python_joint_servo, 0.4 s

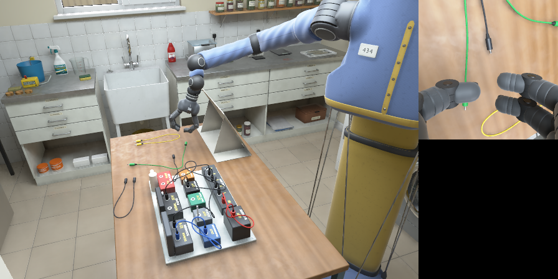R joints -50 60 45 112 -68 -30 126, 431 -793 130, 31 -18 -93, 64 -69 34, 18, tips 0 -21 159, 15 19 160, -15 20 160. Torso joints 948. Base. Camera 1307 314 871, -61 -62 -50, -70 71 -3
arm.servo_j([-0.868, 1.046, 0.779, 1.952, -1.180, -0.522, 2.201])
arm.gripper.move(0.018)
arm.move_thumb(0.000, -0.021, 0.159)
arm.move_index(0.015, 0.019, 0.160)
arm.move_middle(-0.015, 0.020, 0.160)
torso.move(0.948)
base.move(0.000, 0.000, 0.000)

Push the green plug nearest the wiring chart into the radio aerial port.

arm.servo_j([-0.931, 1.116, 0.779, 1.724, -1.288, -0.293, 2.086])
arm.move_thumb(0.000, -0.022, 0.159)
